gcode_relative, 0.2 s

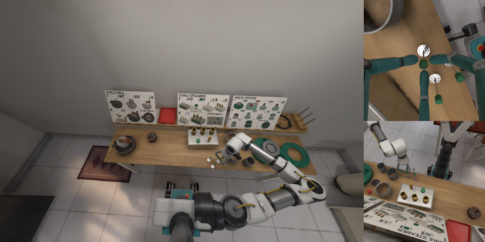R 353 -302 89, 0 0 -100, -55 83 0, 21, tips 0 -18 199, 14 8 198, -14 8 198. Base. Camera 71 -7 1076, 54 3 -84, 5 -100 -1

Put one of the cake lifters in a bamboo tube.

G91 G1 X0.4 Y0.2 Z-1.4 A0.0 B0.0 C0.0 S23.4
M100 (thumb) 0.0 0.5 0.4
M100 (index) -0.7 -0.2 0.7
M100 (middle) 0.0 0.6 0.9
